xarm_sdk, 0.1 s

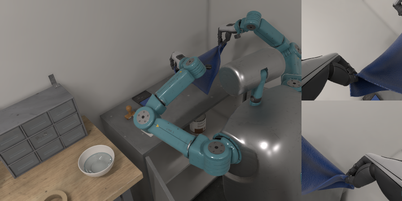R 578 -332 1084, 32 0 -95, 95 -1 32, 0, tips 14 37 125, 21 50 126, 3 50 125. L 583 -5 1087, 56 -15 -82, -80 19 -57, 0, tips 15 -39 125, 22 -50 126, 4 -47 125. Camera -230 709 1735, 66 -44 -61, -63 -77 -12
right.set_servo_cartesian([577.8, -332.0, 1083.8, 161.5, 0.0, 89.4])
right.set_gripper_position(0)
right.move_thumb(14.5, 36.9, 124.5)
right.move_index(21.3, 50.1, 125.6)
right.move_middle(2.8, 50.1, 125.1)
left.set_servo_cartesian([582.6, -4.7, 1086.6, -144.9, -0.5, -104.0])
left.set_gripper_position(0)
left.move_thumb(15.3, -39.1, 124.7)
left.move_index(21.5, -50.2, 125.7)
left.move_middle(4.4, -46.7, 124.7)

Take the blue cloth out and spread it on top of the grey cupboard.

right.set_servo_cartesian([583.9, -335.7, 1084.3, 161.4, -0.5, 88.4])
right.move_thumb(20.9, 78.5, 100.9)
right.move_index(17.6, 21.9, 109.2)
right.move_middle(5.4, 36.9, 117.1)
left.set_servo_cartesian([613.4, -9.9, 1086.6, -145.0, 0.0, -107.3])
left.move_thumb(20.6, -81.2, 100.4)
left.move_index(17.4, -20.3, 108.9)
left.move_middle(5.3, -33.8, 116.7)
